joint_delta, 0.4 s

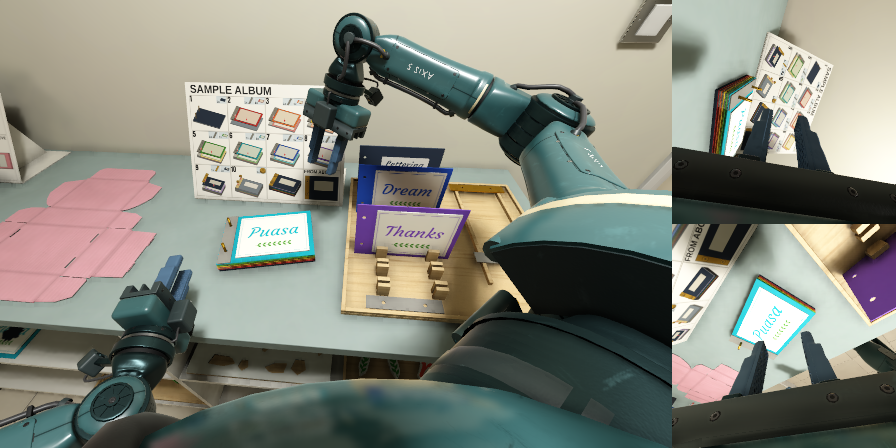R joints 83 61 -67 92 -81 94 -74, 491 -302 203, 8 29 -95, -95 -26 -15, 39. L joints 69 34 -110 121 146 66 -160, 472 5 114, 88 -47 -9, 11 2 99, 26. Torso joints 354. Base. Head -36 44. Camera 96 -48 486, 58 -42 -70, -59 -81 0

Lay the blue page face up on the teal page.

R459649533533565453555492 L500500500500500501500500 B500500500
